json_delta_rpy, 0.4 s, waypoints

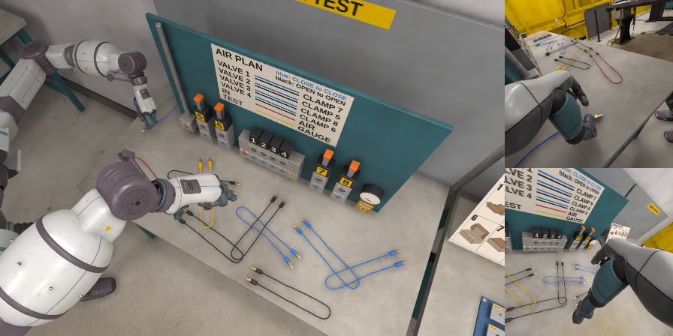R 799 -327 1218, 0 0 -100, 100 0 0, 83, tips 21 -14 152, 22 125 154, 8 54 93. L 632 284 840, -28 -13 -95, -38 93 -2, 11, tips 24 -35 133, 26 -79 135, 9 -54 93. Base. Camera 834 -643 1949, 13 45 -88, 95 -32 -3

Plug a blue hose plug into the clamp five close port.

{"right": {"position": {"x": 0.1, "y": 0.2, "z": -0.2}, "thumb": {"thumb_x": -0.1, "thumb_y": 0.3, "thumb_z": 0.1}, "index": {"index_x": -0.2, "index_y": 4.1, "index_z": -1.6}, "middle": {"middle_x": 0.6, "middle_y": 0.4, "middle_z": 0.6}}, "left": {"position": {"x": -1.6, "y": -1.0, "z": -42.4}, "rotation": {"roll": 0.0, "pitch": 0.1, "yaw": 0.5}, "thumb": {"thumb_x": 0.0, "thumb_y": -1.5, "thumb_z": 0.0}, "index": {"index_x": 0.0, "index_y": -1.1, "index_z": 0.2}, "middle": {"middle_x": -0.5, "middle_y": 0.2, "middle_z": 0.4}}, "base": {"forward": 0.0, "left": -0.1, "turn_left": 0.0}}
